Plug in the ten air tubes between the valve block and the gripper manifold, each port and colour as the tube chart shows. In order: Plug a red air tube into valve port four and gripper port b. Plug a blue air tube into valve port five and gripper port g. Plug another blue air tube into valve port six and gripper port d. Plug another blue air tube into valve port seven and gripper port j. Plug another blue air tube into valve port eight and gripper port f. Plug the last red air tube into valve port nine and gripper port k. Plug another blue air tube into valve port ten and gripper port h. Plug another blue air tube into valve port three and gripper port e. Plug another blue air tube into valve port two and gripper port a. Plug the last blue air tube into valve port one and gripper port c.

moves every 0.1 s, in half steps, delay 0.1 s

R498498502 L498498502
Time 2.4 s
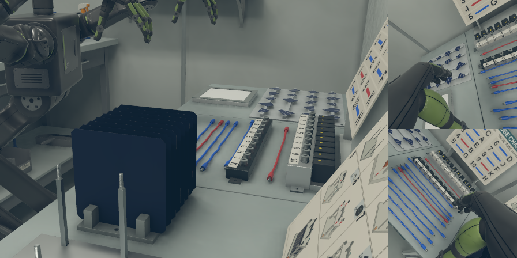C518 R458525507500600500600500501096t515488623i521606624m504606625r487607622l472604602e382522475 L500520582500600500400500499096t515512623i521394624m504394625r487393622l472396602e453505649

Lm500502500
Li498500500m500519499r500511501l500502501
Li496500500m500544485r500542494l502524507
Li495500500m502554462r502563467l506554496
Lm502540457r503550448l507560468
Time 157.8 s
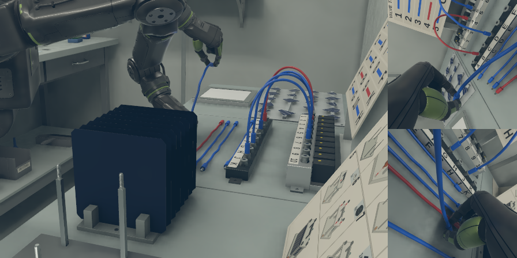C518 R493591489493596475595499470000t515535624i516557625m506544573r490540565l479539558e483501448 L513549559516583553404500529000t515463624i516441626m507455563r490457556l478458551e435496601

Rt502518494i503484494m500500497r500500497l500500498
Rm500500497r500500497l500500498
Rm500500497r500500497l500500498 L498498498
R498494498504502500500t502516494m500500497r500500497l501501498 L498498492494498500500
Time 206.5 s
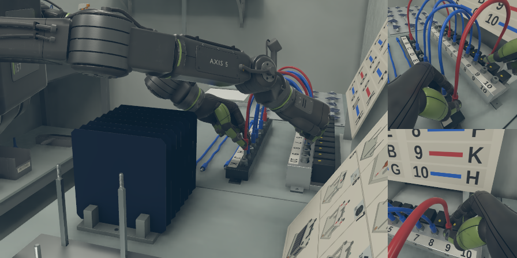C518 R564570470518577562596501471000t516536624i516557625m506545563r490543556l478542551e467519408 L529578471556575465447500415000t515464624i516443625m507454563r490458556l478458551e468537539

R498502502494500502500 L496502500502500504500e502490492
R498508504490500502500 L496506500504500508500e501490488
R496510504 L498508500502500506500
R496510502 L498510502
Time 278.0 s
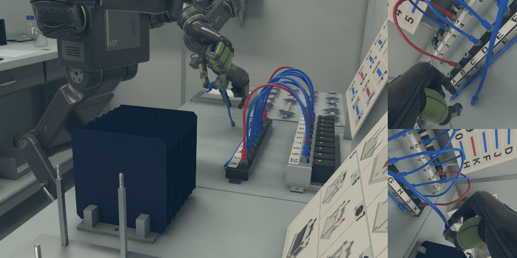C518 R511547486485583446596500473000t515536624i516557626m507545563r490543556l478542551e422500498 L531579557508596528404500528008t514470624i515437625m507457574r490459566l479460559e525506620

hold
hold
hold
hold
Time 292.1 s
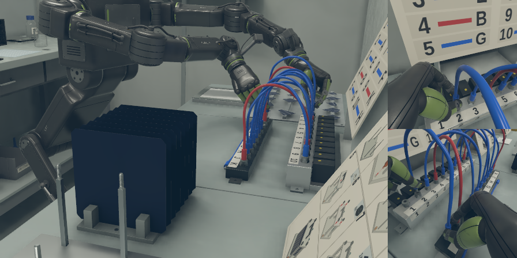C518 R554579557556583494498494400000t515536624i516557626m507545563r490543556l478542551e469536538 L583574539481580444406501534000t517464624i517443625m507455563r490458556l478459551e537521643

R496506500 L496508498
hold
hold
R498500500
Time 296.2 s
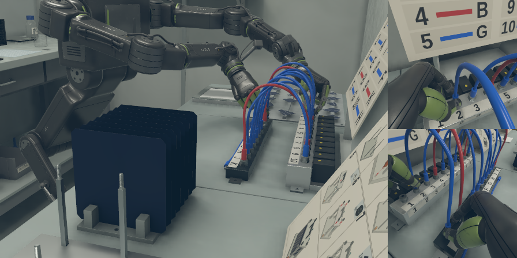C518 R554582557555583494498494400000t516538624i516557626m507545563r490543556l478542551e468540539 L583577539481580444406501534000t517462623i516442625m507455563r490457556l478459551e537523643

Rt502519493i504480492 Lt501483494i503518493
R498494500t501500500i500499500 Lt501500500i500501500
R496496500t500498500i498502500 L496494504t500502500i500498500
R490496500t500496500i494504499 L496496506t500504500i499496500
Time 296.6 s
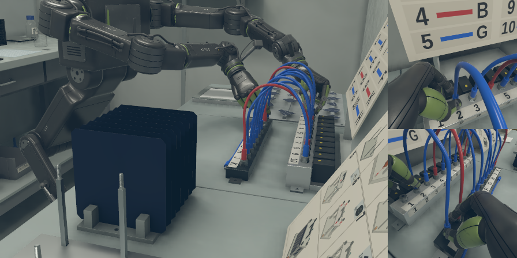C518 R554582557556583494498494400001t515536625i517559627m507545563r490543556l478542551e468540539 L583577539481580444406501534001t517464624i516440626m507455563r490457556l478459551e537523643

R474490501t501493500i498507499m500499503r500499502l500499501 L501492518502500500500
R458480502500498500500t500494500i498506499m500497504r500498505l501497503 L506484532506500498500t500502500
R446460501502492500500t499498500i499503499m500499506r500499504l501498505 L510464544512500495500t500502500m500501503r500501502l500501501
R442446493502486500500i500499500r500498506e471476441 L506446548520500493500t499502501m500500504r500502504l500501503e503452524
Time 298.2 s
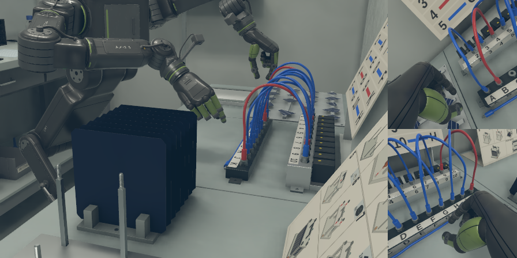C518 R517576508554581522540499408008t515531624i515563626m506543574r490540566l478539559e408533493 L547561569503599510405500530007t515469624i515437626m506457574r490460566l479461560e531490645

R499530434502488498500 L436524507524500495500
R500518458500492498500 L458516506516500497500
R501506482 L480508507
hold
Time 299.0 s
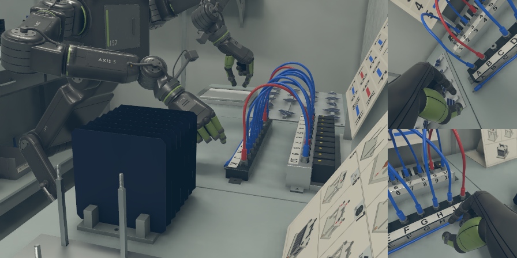C518 R517582495553580527547499412008t515531624i515563626m506543574r490540566l478539559e404533493 L535566571507597525404500530007t515469624i515437626m506457574r490460566l479461560e528489636

hold
L502498504
hold
hold
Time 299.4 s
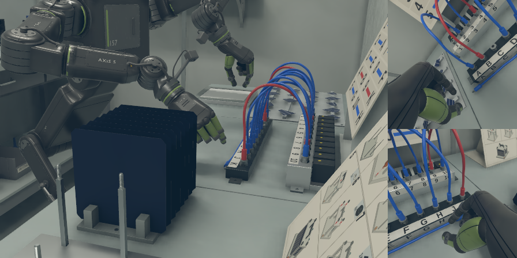C518 R517582495553580527547499412008t515531624i515563626m506543574r490540566l478539559e404533493 L535566571507597525404500530007t515469624i515437626m506457574r490460566l479461560e528489636

hold
R510510502
R518524499500498502500
R522532499
R522532497
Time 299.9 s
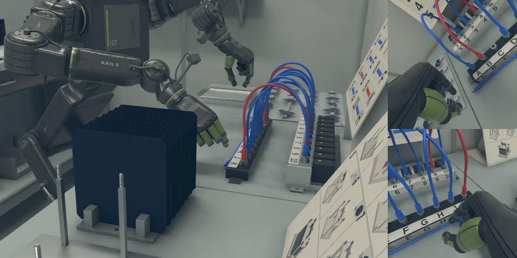C518 R519586494552581528548500412008t515531624i515563626m506543574r490540566l478539559e408536494 L535566571507597525404500530007t515469624i515437626m506457574r490460566l479461560e528489636

R514526499
R504520502e514506503
R500516502
R496510504498500500500
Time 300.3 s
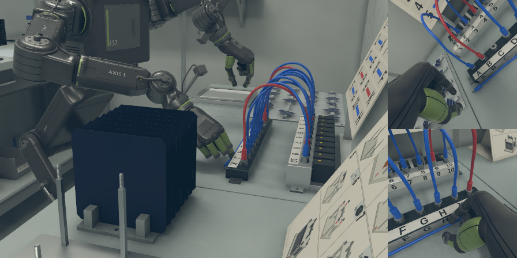C518 R522592493552581528548499412007t515531624i515562625m506543574r490540566l478539559e410537495 L535566571507597525404500530007t515469624i515437626m506457574r490460566l479461560e528489636

R486510507
R476508509
R465510512
R455510514
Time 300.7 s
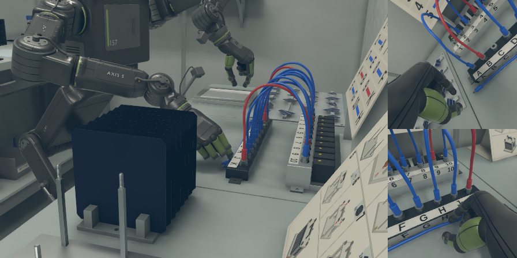C518 R519592495553580527548498412009t515531624i516566626m506543574r490540566l478539559e407538494 L536566571507597525404500530007t515469624i515437626m506457574r490460566l479461560e528489636

R451510514i499496499
R451510514
R457508514i499494498
R467508512
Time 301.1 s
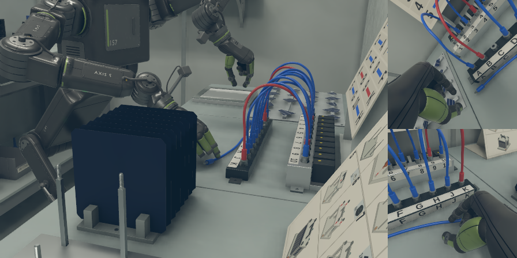C518 R511592497553580527548498412009t515531624i516566626m506543574r490540566l478539559e399538494 L535566571507597525404500530007t515469624i515437626m506457574r490460566l479461560e528489636

R478508509i499494498
hold
R494508504i500495499
hold
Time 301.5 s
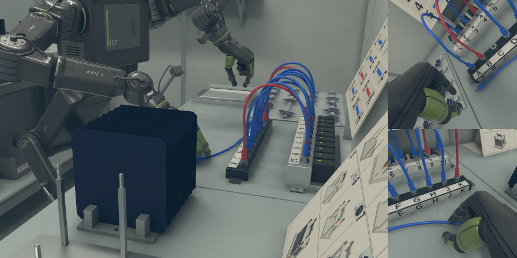C518 R508593498553581527548498412008t515531624i515563625m506543574r490540566l478539559e397538494 L535566571507597525404500530007t515469624i515437626m506457574r490460566l479461560e528489636

R496506504
R496498504502500504500
R496488504500500506500
R500470504491496514500i499498500e514470493
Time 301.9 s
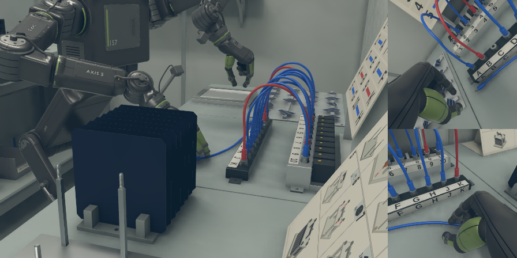C518 R507592498551582527548499412006t515531624i516560624m506543574r490540566l478539559e397537494 L535566571507597525405500530007t515469624i515437626m506457574r490460566l479461560e528489636

R504452506481492521500i499502501 L500500504
R504444508471488529500i499503501
R500444508466486536500
R500442506462484538500
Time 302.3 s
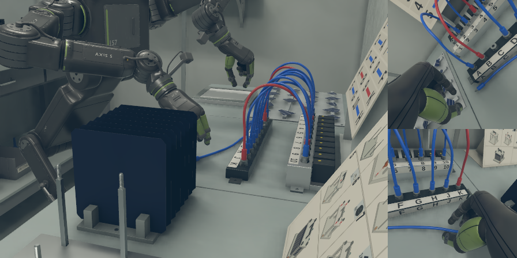C518 R507582498531594513556493417007t515531624i515562625m506543574r490540566l478539559e404528492 L536566571507597525404500530007t515469624i515437626m506457574r490460566l479461560e528490636

R500446502462484538500i500501500
R500448498462484538500 L498500502
R498450494464484538500e553454509 L500500504e500502498
R498452492464484538500e551452512 L500500504e498498496
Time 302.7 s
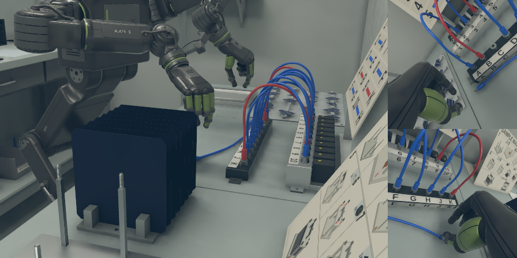C518 R506570496500599484569489429007t515531624i515562625m506544574r490540566l478539559e415519494 L536566571507597525404500530007t515469624i515437626m506457574r490460566l479461560e528490636

R498456492462486536500 L500498504500498498500
R498476494462486536500
R498498496462484538500 L498500502500500500500
R498524498462484538500 L500500502
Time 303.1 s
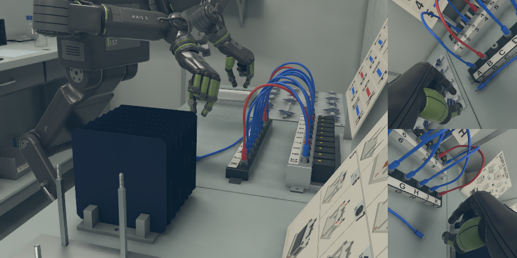C518 R505566493479589459579490439007t515531624i515562625m506544574r490540566l478539559e425513497 L536567571508597525404500529007t515469624i515437626m506457574r490460566l479461560e528489636

R498542500462484536500e553504521
R498550500464484536500e553510523
R498546498466486534500e553516525 L498498504
R498538500473490525500
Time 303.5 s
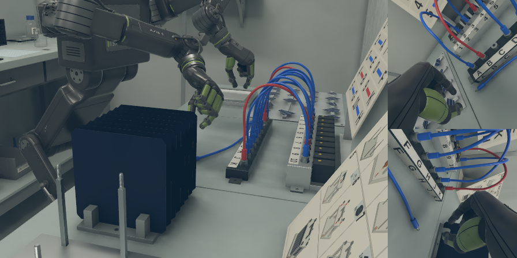C518 R504575491464566434587497450007t515531624i515562625m506544574r490540566l478539559e437515502 L536567572508597525404500529007t515469624i515437626m506457574r490460566l479461560e528489636

R498524500483492515500 L500500502
R498510502492496506500
R498502502
R498498502
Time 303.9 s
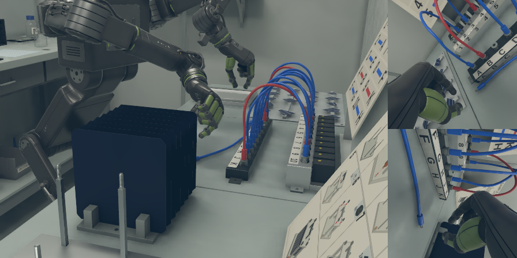C518 R504578491462558428588500453007t515531624i515562625m506544574r490540566l478539559e440517503 L536567572508597525404500529007t515469624i515437626m506457574r490460566l479461560e528489636

hold
R500500502500502500500 L498498502
R502516502500512500500
R502532502500522500500
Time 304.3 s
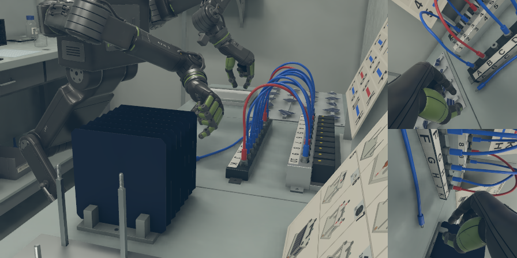C518 R504580491459558430586500450007t515531624i515562625m506544574r490540566l478539559e441518504 L536567572508597525404500529007t515469624i515437626m506457574r490460566l479461560e528489636

R504546500500530500500
R506552500500532500500
R502544500500522500500
R500530500500510500500
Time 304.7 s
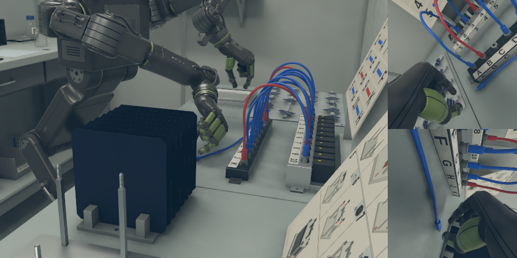C518 R504590491446558440574500433007t515531624i515562625m506544574r490540566l478539559e449527510 L536567572508597525404500529007t515469624i515437626m506457574r490460566l479461560e528489636

R498520502
R498512502e506504506
R498506502
hold
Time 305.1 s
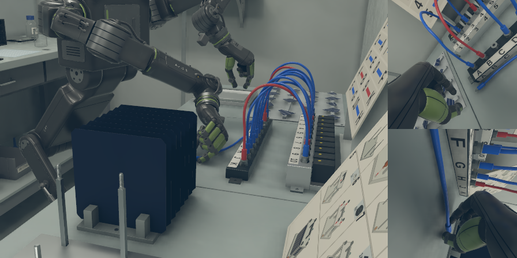C518 R504594491445558440573500432007t515531624i515562625m506544574r490540566l478539559e450529511 L536567572508597525404500529007t515469624i515437626m506457574r490460566l479461560e528489636

hold
Rt500505500i500495500
hold
Rt501505500i501494500
R498500502500500500500t500505500i501493500
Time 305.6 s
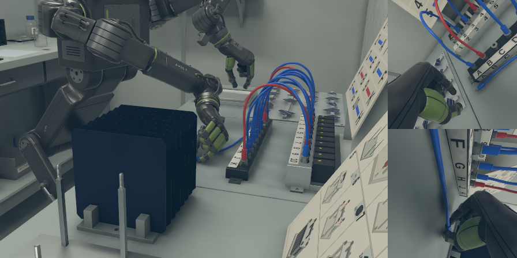C518 R504594491445558440574500432001t515535625i515560626m506543574r490540566l478539559e450529511 L536567572508597525404500529007t515469624i515437626m506457574r490460566l479461560e528489636

Rt500505500i501492499
Rt500504498i501492497
Rt502513495i503485494m500500498r500500497l501500498
Rt502521491i504477490m500500497
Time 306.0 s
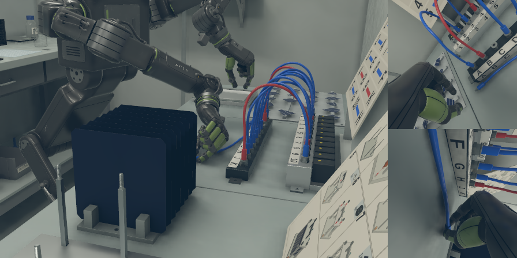C518 R505594491445558440574500432000t515537624i516558626m506544574r490540566l478539559e450529511 L536567572508597525404500529007t515469624i515437626m506457574r490460566l479461560e528489636

Rt503523491i505476490m500500497r500500497l501501497
Ri503476489m500500497r500500497
Rm500500497l500500498
Rt504519493i504478491m500500497r500500497l500500498
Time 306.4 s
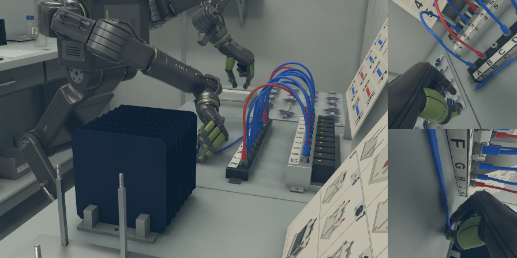C518 R504594491445558440573500432000t514538624i516557626m506544570r490540562l479540556e450529511 L536567572508597525404500529007t515469624i515437626m506457574r490460566l479461560e528489636

Rt504522491i504476489m500500497r500500497l500500498
Rm500500497l500501498
R498498502t504522491m500500497r500501497l500501498 L498500498
R498494502m500500497l500501498 L498504494500502500500
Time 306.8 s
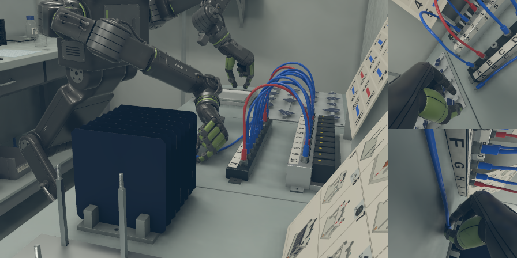C518 R504593491445558440573500432000t514538624i517557626m506544566r491541559l479541553e450529511 L536567571508597525404500529007t515469624i515437626m506457574r490460566l479461560e528490636

R496476502504498498500 L495508488502506498500
R490448504506496496500t504518493i502480491m500501498r499501498l500501498 L493514480502512498500
R484422505510492492500t504512496i500486495 L491520474502514500500
R480404505515488487500t504511497i500488496r499501499e444438461 L489522475502514500500e505534480
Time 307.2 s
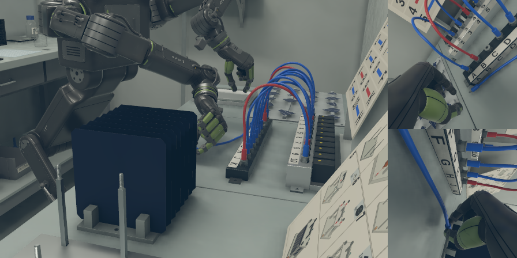C518 R503584491449563441576500435000t515537624i516557626m506545563r490542556l478542551e444523506 L535571567510596526407500536007t515469624i515437626m506457574r490460566l479461560e527492632

R476392505519488485500t504514496i502486495r500501500e432432461 L489520473500514498500e507538482
R476390507521486485500t502516494i503483493e430440467 L491522472500514498500
R476390507519486487500t502518493i504481492r500501500e427448472 L493522474502514498500
R476394507519486487500t502521491i504479491e427454478 L491522474502512500500
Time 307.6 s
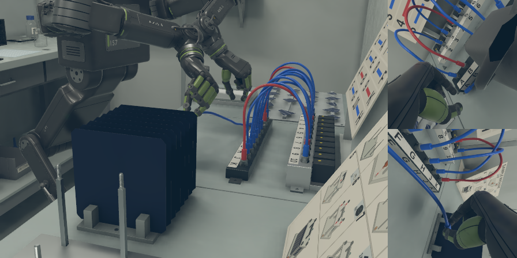C518 R498559493465577447583500445000t517537624i518557626m506545563r490543556l478542550e429509499 L533576560514596526412500547007t515469624i515437626m506457574r490460566l479461560e527498627

R480410505517490489500t502523491i503477490 L493516478500510500500
R486436505512492491500t502519492i501480491 L495512486500508500500
R492462504506496496500t502517494i502482493 L498506494
R496484504t501510496i501489496
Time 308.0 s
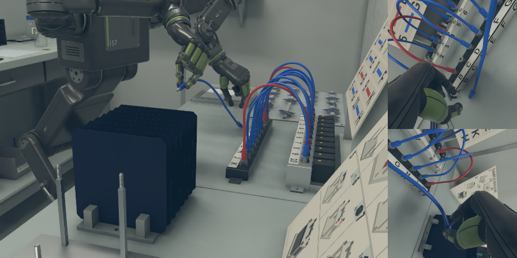C518 R495548493472583452586500449000t516537624i516557626m506545563r490543556l478542550e419504496 L532579557515595526414500551007t515469624i515437626m506457574r490460566l479461560e527500625

Rt501510497
R500498502500500500500 L500498502
hold
hold
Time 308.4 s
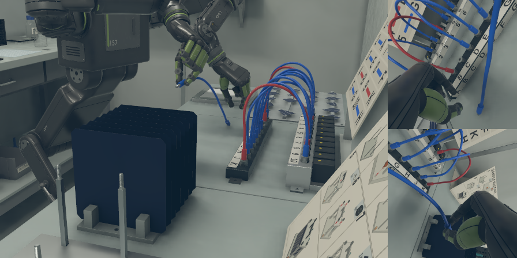C518 R495547493472583452586500449000t516536624i516557626m506545563r490543556l478542550e419504496 L532579557515595526414500551007t515469624i515437626m506457574r490460566l479461560e526501624

hold
hold
hold
L488518507498492500500
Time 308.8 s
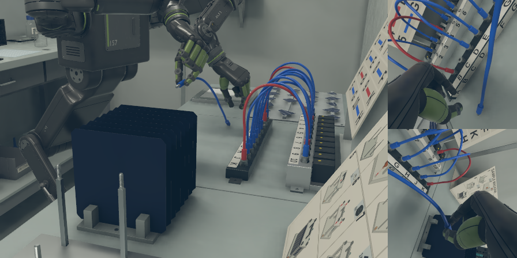C518 R495547493472583452586500449000t516536625i516557626m506545563r490543556l478542550e419504496 L532579557515595526414500551007t515469624i515437626m506457574r490460566l479461560e526501624

L478538509498484500500
L474552509498480500500
L476554509498480500500e497558476
L484542507500486500500e501554488
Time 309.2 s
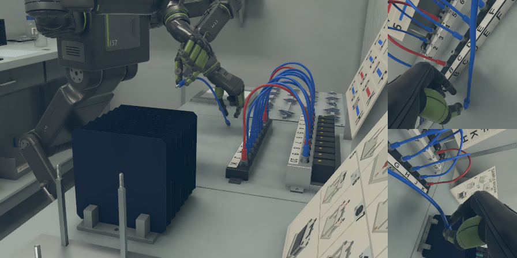C518 R495547493472583452586500449000t516536625i516557626m506545563r490543556l478542550e419504496 L526591558511596526407500538007t515469624i515437626m506457574r490460566l479461560e526509620

L494522504e500526494
hold
L498500502
hold
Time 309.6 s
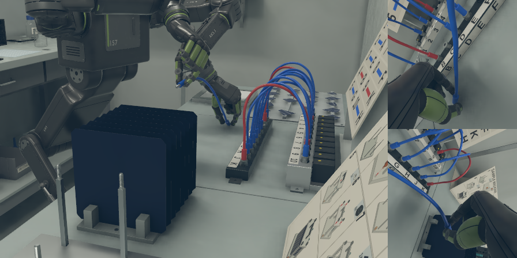C518 R495547493472583452586500449000t516536625i516557626m506545563r490543556l478542550e419504496 L526592558511596527407500536007t515469624i515437626m506457574r490460566l479461560e526512619

hold
hold
hold
Lt500495500i501506500
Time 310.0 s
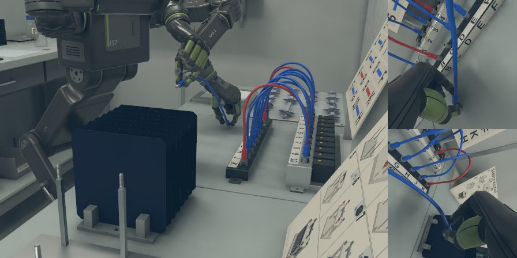C518 R495547493472583452586500449000t516536625i516557626m506545563r490543556l478542550e419504496 L526592558511596527407500536007t515469624i515437626m506457574r490460566l479461560e526512619

L500498504
Lt500495500i501506500
Li500504500
Rt500512496 L500498502t501494498i501507498r500500499l500500499
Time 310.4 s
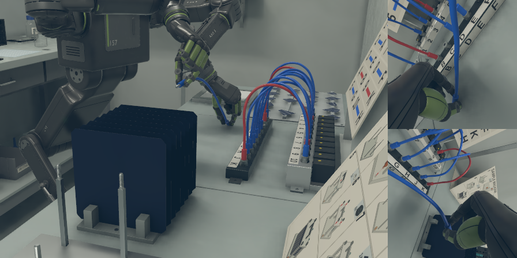C518 R495547493472583452586500449000t516536625i516557626m506545563r490543556l478542550e419504496 L526592558511596527407500536001t515466625i516442626m506457574r490460566l479461560e526512619

Lt501488496i502513495m500500497r500500497l501500497
Lt502483493i503517492
Lt502483494i503516493m500500497r500500497l501499497
Lt502482494i503517494m500500497r500500497l501500497
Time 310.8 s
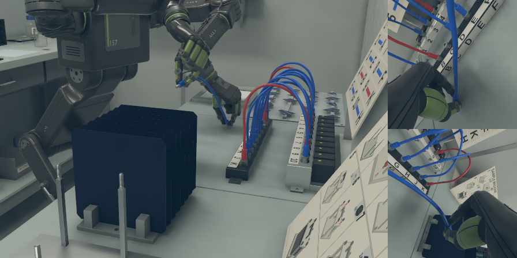C518 R495547493472583452586500449000t515537624i516558626m506545563r490543556l478542550e419504496 L526593558511596527407500536000t515465624i516444625m507457571r490460563l479461556e526512619

Lm500500497r500500497l500500498
Li503517493m500500497r500500497l500500498
hold
Lm500500497r500499497l500499498
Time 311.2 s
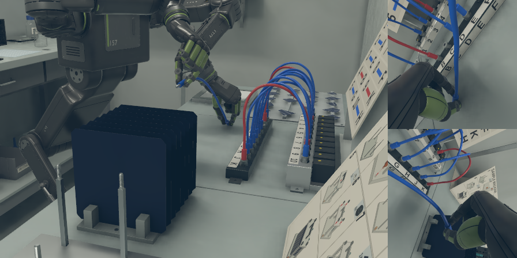C518 R495547493472583452586500449000t515537624i516558626m506545563r490543556l478542550e419504496 L526593558511596527407500536000t515464624i516444626m507457568r490460559l479460554e526512619

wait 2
Lm500499498r500499499l500499499
R500496504 L500496502498500500500
R502496510506500496500 L500492504494500502500
R509498518512500493500 L500486504490500504500m500499498r499499499l500499499
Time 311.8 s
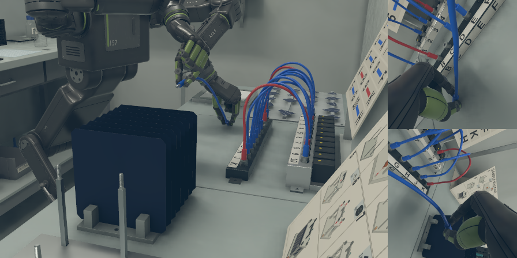C518 R495547494472583452586500449000t515537624i516558626m506545563r490543556l478542550e419504496 L526592558511596526407501537000t515464624i516444625m507456564r490459557l478459552e526512620

R515500527519500489500 L500478506482498505500
R520498537527500483500 L502472508476498507500
R522498541533502480500 L506466510472498509500
R524500543533502480500 L509460512472498509500
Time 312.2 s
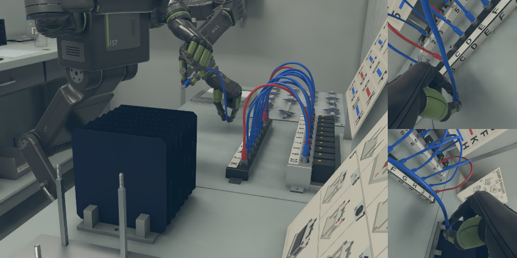C518 R500548501482594471586500449000t515537624i516558626m506545563r490543556l478542550e418506496 L527587559505599509406501535000t515464624i516444625m507455562r490458556l478458551e531510629

R524502541533500478500 L513458517472498509500
R524502541533500478500e492512496 L515456521470498509500
R524502541533500480500 L517454523470498509500e520488575
R524502543533500480500 L519454523472498509500e516488575
